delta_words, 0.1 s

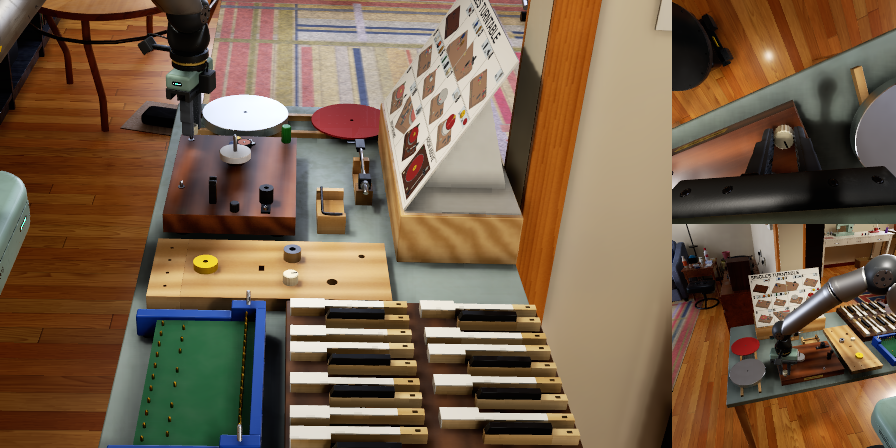R -231 835 1735, 0 100 0, 28 0 96, 23. Base. Camera 1673, 2 51 86, 100 -5 0

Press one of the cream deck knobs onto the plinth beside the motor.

R down 3 tipaway 0 close 23 B500500500
